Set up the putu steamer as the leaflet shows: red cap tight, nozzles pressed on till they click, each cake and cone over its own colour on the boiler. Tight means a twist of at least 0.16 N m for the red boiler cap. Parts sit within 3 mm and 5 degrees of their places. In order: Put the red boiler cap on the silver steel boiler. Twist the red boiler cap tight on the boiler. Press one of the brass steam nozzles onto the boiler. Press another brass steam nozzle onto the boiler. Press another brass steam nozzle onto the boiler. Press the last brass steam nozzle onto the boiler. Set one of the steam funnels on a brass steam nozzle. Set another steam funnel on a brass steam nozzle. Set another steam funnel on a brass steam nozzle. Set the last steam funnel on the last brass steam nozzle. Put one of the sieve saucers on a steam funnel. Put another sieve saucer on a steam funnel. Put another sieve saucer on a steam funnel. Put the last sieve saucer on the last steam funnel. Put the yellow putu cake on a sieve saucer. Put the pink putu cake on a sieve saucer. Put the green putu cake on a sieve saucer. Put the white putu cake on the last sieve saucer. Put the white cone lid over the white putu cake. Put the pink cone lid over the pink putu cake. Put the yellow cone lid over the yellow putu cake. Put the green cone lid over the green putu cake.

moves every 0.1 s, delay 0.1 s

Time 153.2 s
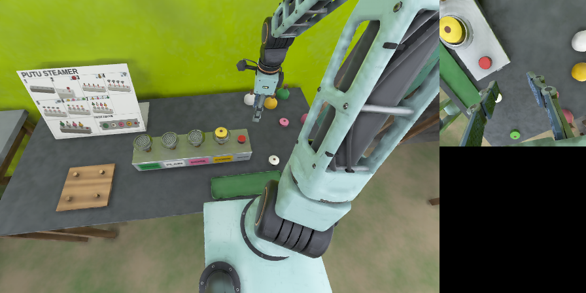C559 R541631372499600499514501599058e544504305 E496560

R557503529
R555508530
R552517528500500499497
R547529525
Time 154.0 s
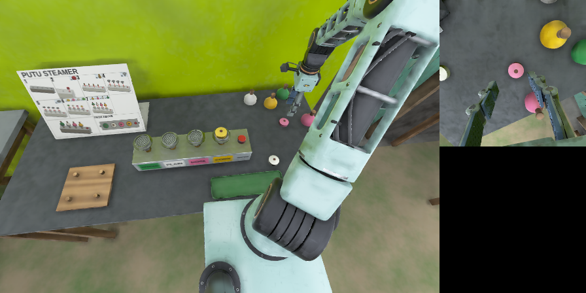C559 R578654391499600498514502599060e565527328 E496560

R502536502
R499522501
hold
hold
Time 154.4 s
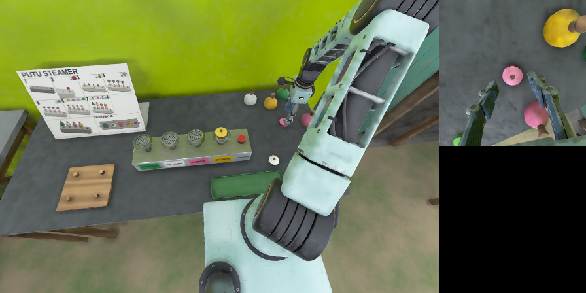C559 R579665392500600499514501599060e566533332 E496560

hold
hold
R500507500
R500514499
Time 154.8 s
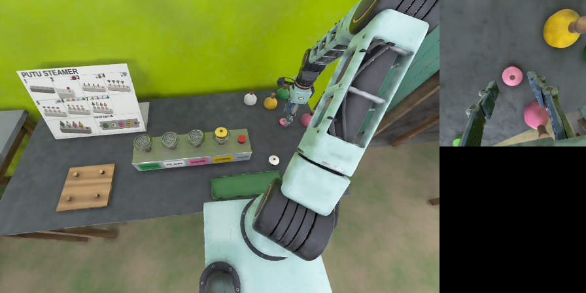C559 R579666392500600499514501599060e566533333 E496560

R500519499
R500518500
R500514500
R500509500501500500481
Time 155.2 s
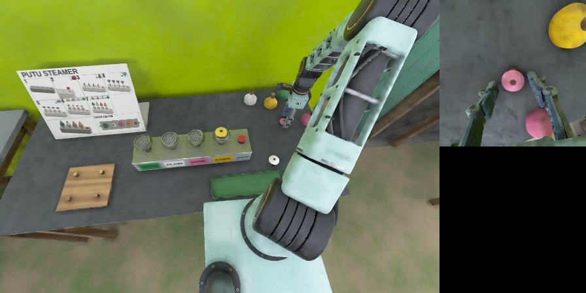C559 R579673392500600499514501599060e567537335 E496560

R500504500
R500501500500500500500
hold
hold
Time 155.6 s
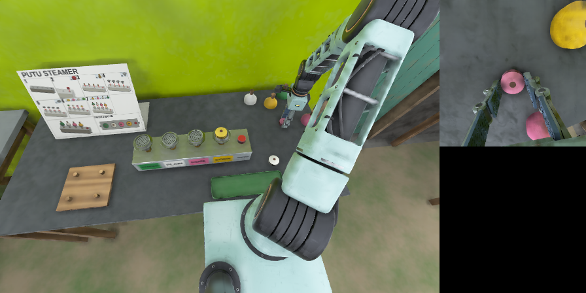C559 R579674392500600499514501599044e567538336 E496560

hold
R500498500
R499489499
R498477499
R496460498
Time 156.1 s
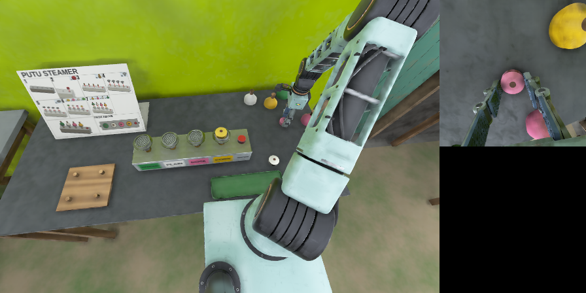C559 R579669392500600499514500599044e567535333 E496560

R493447497
R488441495
R481442491
R470447487
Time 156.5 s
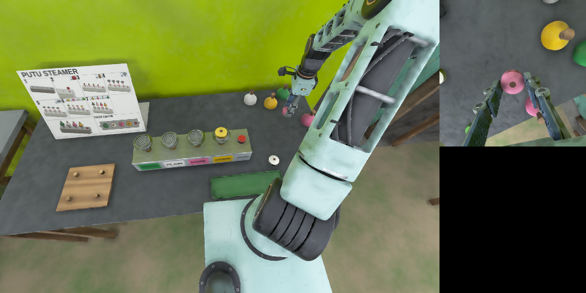C559 R575649390500600500514500599044e563524326 E496560

R460455483
R450465481
R444476478
R441488476
